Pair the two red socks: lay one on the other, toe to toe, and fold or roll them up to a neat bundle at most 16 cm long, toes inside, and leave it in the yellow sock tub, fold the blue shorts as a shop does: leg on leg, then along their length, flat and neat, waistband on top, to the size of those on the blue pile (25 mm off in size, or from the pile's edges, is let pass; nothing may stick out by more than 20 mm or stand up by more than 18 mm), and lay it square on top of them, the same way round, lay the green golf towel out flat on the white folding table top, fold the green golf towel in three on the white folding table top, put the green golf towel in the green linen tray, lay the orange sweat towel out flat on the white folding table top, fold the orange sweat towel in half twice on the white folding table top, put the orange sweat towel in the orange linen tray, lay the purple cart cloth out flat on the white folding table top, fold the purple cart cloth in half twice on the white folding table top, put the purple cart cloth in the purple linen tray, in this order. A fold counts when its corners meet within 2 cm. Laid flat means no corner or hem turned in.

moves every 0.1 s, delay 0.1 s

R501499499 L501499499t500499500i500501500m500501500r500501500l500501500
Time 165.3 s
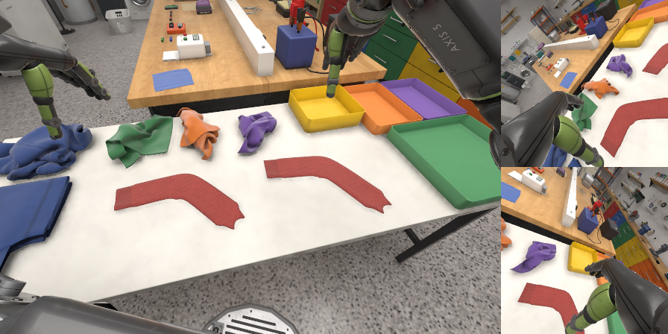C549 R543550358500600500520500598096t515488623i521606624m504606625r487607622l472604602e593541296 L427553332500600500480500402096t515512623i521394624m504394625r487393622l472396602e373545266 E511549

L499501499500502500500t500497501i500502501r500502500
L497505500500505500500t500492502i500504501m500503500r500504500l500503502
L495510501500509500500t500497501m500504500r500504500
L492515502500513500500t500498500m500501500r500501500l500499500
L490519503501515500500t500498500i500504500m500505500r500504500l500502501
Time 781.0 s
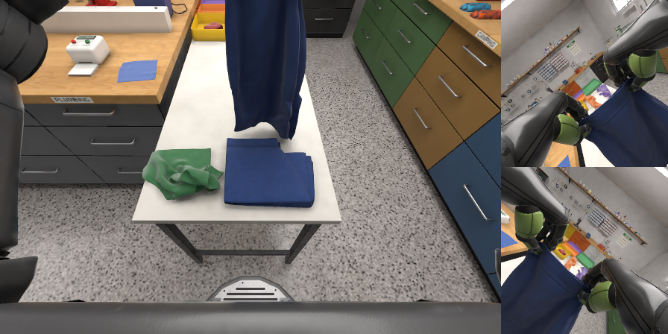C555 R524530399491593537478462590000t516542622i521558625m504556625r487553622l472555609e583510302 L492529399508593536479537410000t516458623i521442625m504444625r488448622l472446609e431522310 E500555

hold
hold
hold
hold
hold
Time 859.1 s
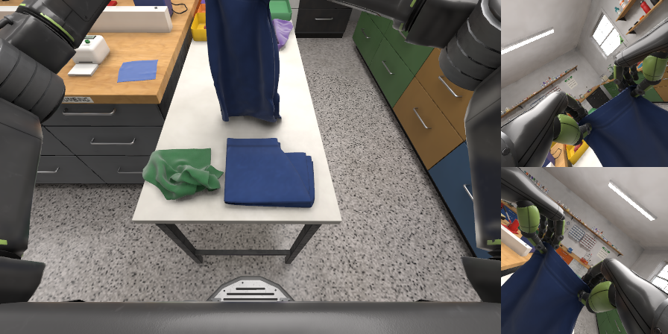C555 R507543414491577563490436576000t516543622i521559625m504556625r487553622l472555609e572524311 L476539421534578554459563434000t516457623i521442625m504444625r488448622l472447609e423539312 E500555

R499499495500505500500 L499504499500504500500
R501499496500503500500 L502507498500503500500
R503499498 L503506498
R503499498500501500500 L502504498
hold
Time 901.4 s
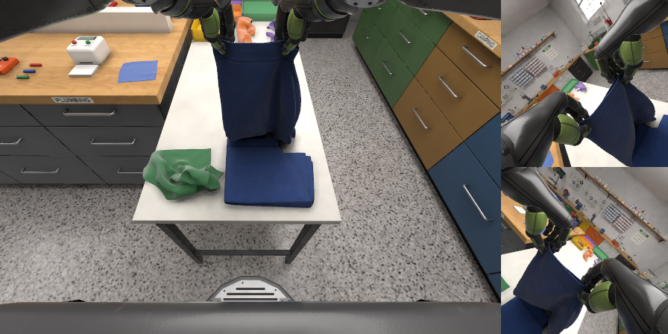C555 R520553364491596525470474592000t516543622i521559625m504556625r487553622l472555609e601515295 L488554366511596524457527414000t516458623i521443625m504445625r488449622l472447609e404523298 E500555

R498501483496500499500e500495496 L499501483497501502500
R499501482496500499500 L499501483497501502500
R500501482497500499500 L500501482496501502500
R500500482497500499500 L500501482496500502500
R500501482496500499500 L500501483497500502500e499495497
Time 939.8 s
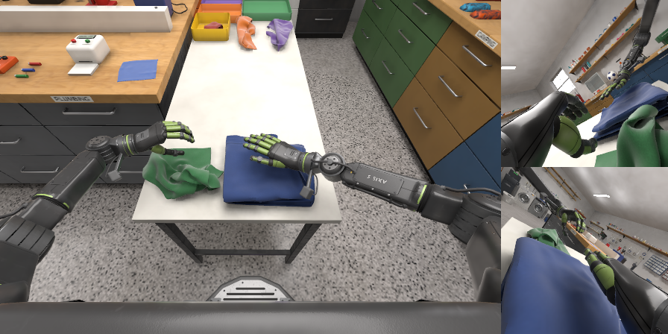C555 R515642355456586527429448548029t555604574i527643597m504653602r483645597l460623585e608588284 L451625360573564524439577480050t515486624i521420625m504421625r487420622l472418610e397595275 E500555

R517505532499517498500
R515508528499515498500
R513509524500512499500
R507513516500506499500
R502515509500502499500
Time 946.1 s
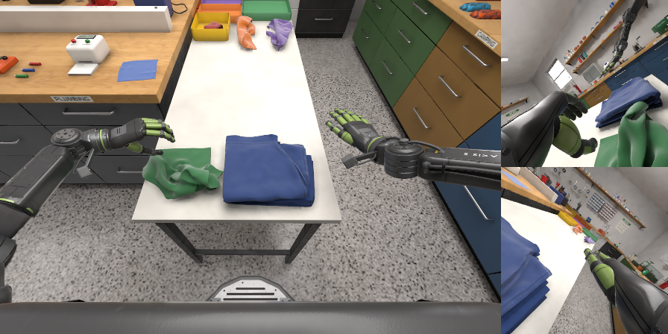C555 R571622359493593537484463591030t555604575i527643597m504653602r483645597l460623585e628548274 L435619355562575524430566474050t515486624i521420625m504421625r487420622l472418610e386588267 E500555

L457494484496497510500
L457497483496497509500e484477486
L457500482496497508500
L457502481496497508500
L458504481496497508500
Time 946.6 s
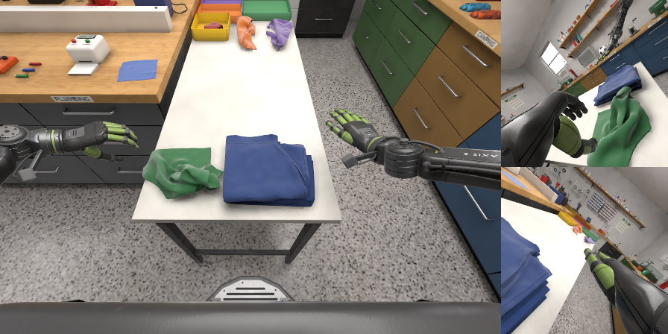C555 R571622359493593537484463591030t555604575i527643597m504653602r483645597l460623585e628548274 L410617347546586522422551464050t515486624i521420625m504421625r487420622l472418610e376576258 E500555

L463506483496497507500
L469507485497497506500
L478506488498498504500
L485504492499499503500
L493502496
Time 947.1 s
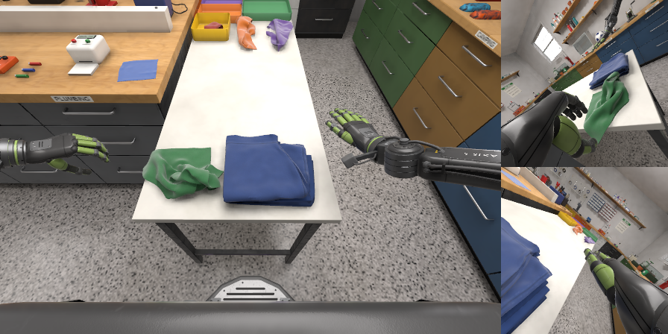C555 R571622359493593537483463591030t555604575i527643597m504653602r483645597l460623585e628548274 L391621338535592518419539457050t515486624i521420625m504421625r487420622l472418610e373570253 E500555

hold
hold
hold
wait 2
L502499499
hold
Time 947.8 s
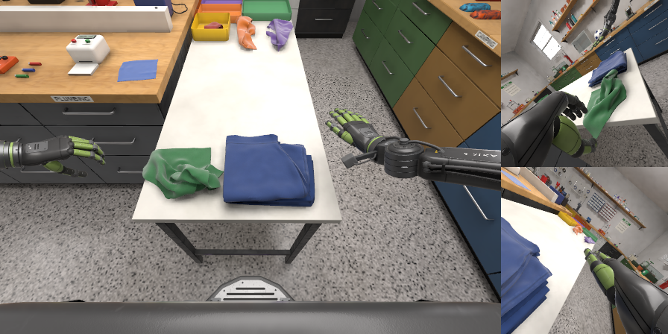C555 R571622359493593537483463591030t555604575i527643597m504653602r483645597l460623585e628548274 L389622338533593518418538457050t515486624i521420625m504421625r487420622l472418610e373570253 E500555

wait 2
Rt504498501i500499502
Rt519481511i498491510m500494506r500498502
Rt522453530i497481518m500479516r502489510l502497504
Rt500424544i495472522m500471519r503478517l505493509
Rt457409541i496473517m500466515r504473518l509486514
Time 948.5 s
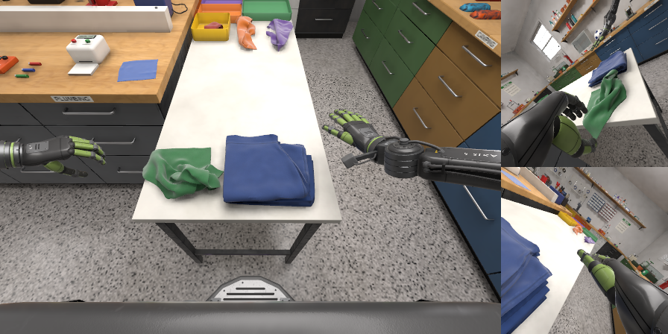C555 R571622359493593537483463591044t576577592i524631610m504640613r483639603l461622587e628548274 L389622338533593518418538457050t515486624i521420625m504421625r487420622l472418610e373570253 E500555

Rt444426523i497480510m500472509r503479512l509485513
Rt455460506r502485507
Rt480479497r501489504l503494504
Rt491491497
Rt494495499l501499501 B500503500
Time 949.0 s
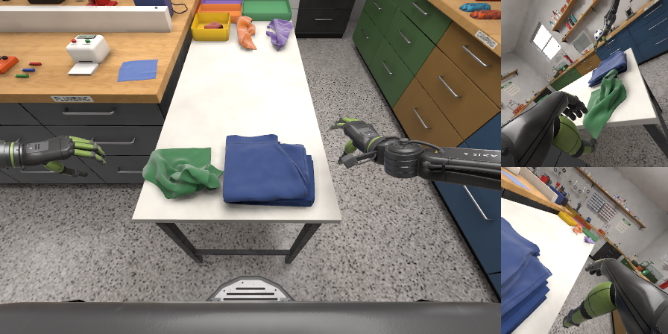C555 R571622359493593537483463591096t521493625i521606624m505607625r487611620l471605601e628548274 L389622338533593518418538457050t515486624i521420625m504421625r487420622l472418610e373570253 E500555

B500511500
Rt498500500 B500523500
B500534500
B500543500
B500550500
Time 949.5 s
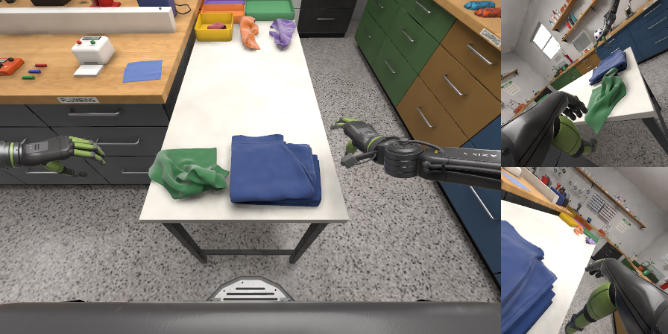C555 R570622359493593537484463591096t515488623i521606624m505607626r487607621l472604602e626548275 L388621337533593518418537457050t515486624i521420625m504421625r487420622l472418610e371570253 E500555

B500554500
B500555500
B500553500
B500548500
B500542500
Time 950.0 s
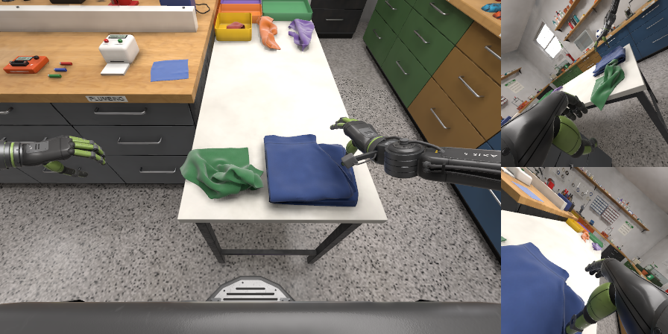C555 R571622359493593537483463591096t515488623i521606624m505607626r487607621l472604602e629548274 L389622338533593518418538457050t515486624i521420625m504421625r487420622l472418610e374570253 E500555

B500532500
B500521500
B500509500
hold
hold
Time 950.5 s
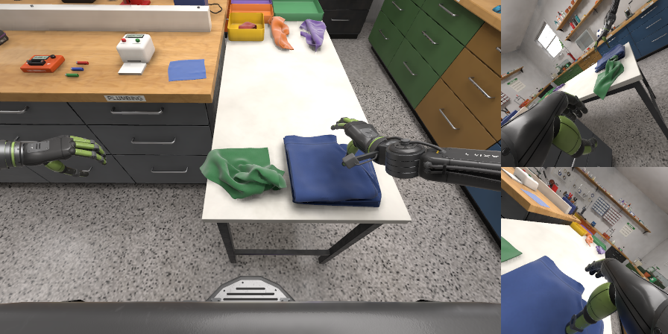C555 R572622359494593537483463591096t515488623i521606624m505607626r487607621l472604602e630549274 L391622338534592518418538457050t515486624i521420625m504421625r487420622l472418610e375570252 E500555

hold
hold
hold
hold
hold
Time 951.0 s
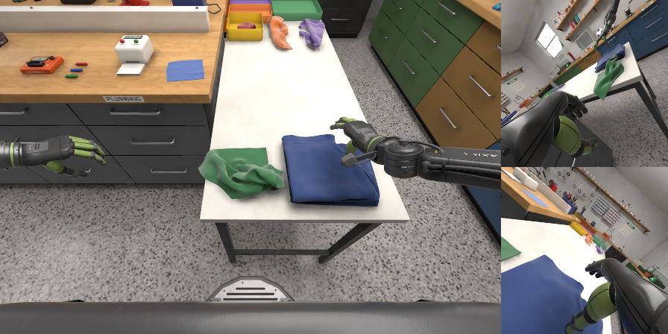C555 R571622359493593537484463591096t515488623i521606624m505607626r487607621l472604602e628548274 L389622338533593518418538457050t515486624i521420625m504421625r487420622l472418610e373570253 E500555

hold
R495496502499501500500i500497501r500498500l500498501 L508497499500497501500
R487491505497501500500t500505501i500492502m500498500r500493500l500495503e494498512 L515496498499494502500
R479488508496501499500t500504501i500494501m500495499r500494500l500497502 L522495498498492503500
R474488509495502499500t500508501i500493501m499489500r500494500l501494503 L528494499498490503500
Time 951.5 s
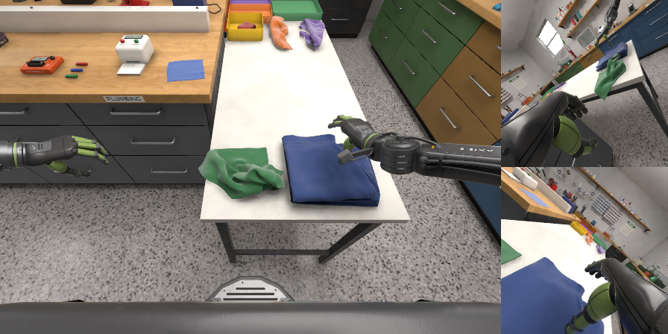C555 R567620361494594534484465593096t515490624i521601625m505606626r487602621l472601604e625547279 L393621337530594519420535451050t515486624i521420625m504421625r487420622l472418610e371565248 E500555

R471488512494502499500t500507500i500495500m499490500r500494500l501497502 L532493499498488503500
R470490513493503499500i500495500m500490500r500494500l501492503 L534493499498487503500
R469491513494503499500t499505500i500495500m500495500r500494500l500497501 L536494498497486503500
R469493511494502499500t500506500i500495500m500495500r500494500l500495502e471488529 L535494498497486503500
R472495510495502499500t500507500i500495500m500495500r500494500l499498501e472488525 L533493500498488503500
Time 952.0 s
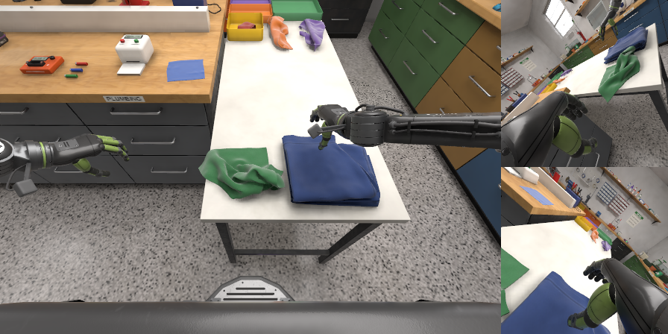C555 R552615367497597524488476596079t515499624i521593625m504593625r488594621l473591608e615542292 L409619337521596519431528434050t515486624i521420625m504421625r487420622l472418610e369556244 E500555

R476496509496502500500i500495500m500495500r500494500l499497501e474491521 L530493501498489502500
R477498508495502500500t500505500i501495500m500495500r500494500l500496500 L530495500497488502500
R477498508496502500500t500505500i501495500m500495500l500497500 L531494500497488502500
R476501507496501499500t500505500i500498500m500499500r500495500l500497500 L532496501497488502500
R475505508496501499500t500502500i500498500m500498500r500497500 L532495504496487502500
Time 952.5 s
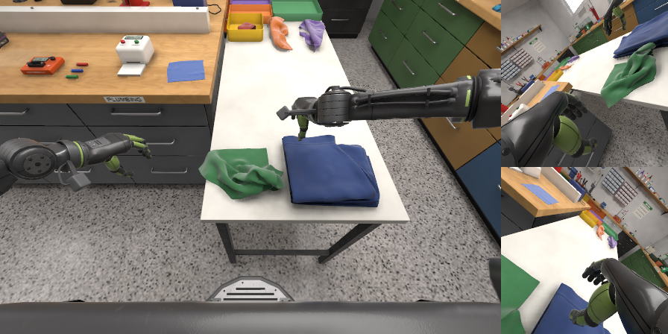C555 R537615372499599514492486599062t515508624i521585625m504585625r488585621l473586609e598538305 L427617338511598517447520417050t515486624i521420625m504421625r487420622l472418610e370561248 E500555

R474510509496502500500t500505500i500495500m500495500r500495500l500496500e470504516 L532495507496486502500t500499500i500501500m500501500r500501500l500501500
R475516508495502500500t500505500m500495500e469508515 L533495508496485502500
R476520507495502500500i500495500m500495500r500495500l500497500e469513514 L534495509496486502500t500498500r500502500
R476524506496502500500t500504500i500496500m500496500l500497500e470517512 L534495511496486502500t500493500i500503500m500502500r500501500
R478526506497501500500t500503500i500498500m500499500r500497500l500497500e471519510 L532496511496487502500t500498500i500501500m500501500r500501500l500501500
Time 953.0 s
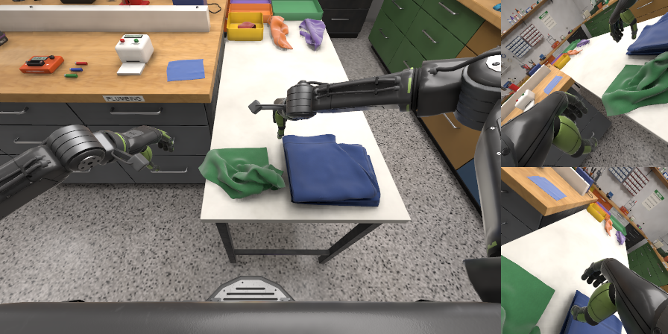C555 R524621376500600505494495600051t515514624i521580625m504580625r488579621l473582609e585541312 L443615341505599512468513406049t515485624i521421625m504422625r487421622l472419610e378577260 E500555

R481525505498501500500t500501500i500498500m500498500l500499500e473520508 L528497509496489502500i500501500r500501500
R485520504499501500500t500502500i500498500l500498500e478516505 L522497507497491501500
R490515502499501500500t500506500i500496500m500497500 L516498505498494501500i500501500
R494509500t500501500i500499500m500499500 L510498503499496501500
R498504499t500506500i500496500m500498500 L505499500
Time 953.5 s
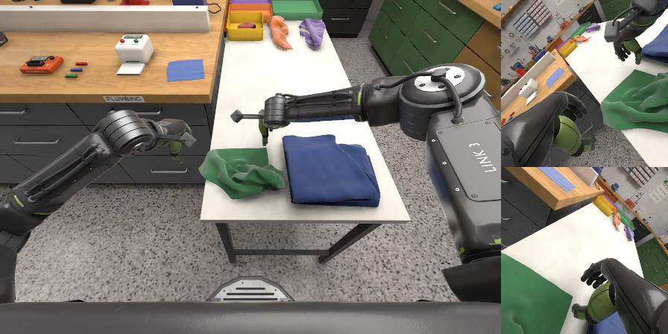C555 R514634379500600500497500600044t515517624i521576625m504577625r488577621l472578609e572550315 L456614346501600506486506401045t515483624i521423625m504423625r488422622l472420610e392588276 E500555

Rt500499500i500501500m500499500 L502498499500500500500
hold
Ri500502500
hold
hold
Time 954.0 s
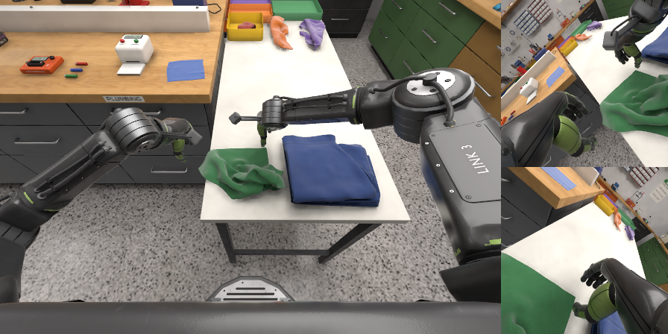C555 R513635379500600501497499600042t515519624i521576625m504575625r488577621l472578609e571551316 L457613347501600505488506401045t515483624i521423625m504423625r488422622l472420610e393589278 E500555

L500500499
hold
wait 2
R500502498
R499506498e498511500
R499511498e499518499
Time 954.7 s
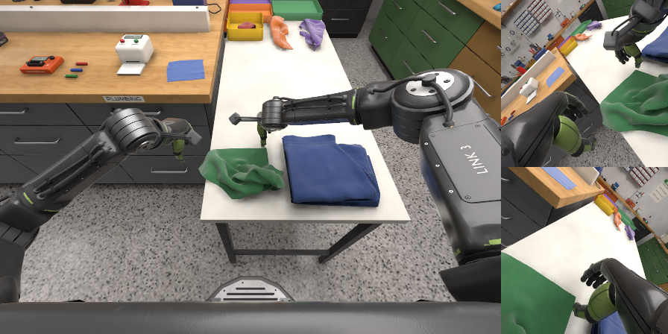C555 R513636379500600501497499600042t515519624i521576625m504575625r488577621l472578609e571551316 L457614347501600505488506401045t515483624i521423625m504423625r488422622l472420610e393589277 E500555

R499514498e498518499
R498516497499501500500e494515499
R497517497e492513499
R498515497e492511499
R499514497e494510499
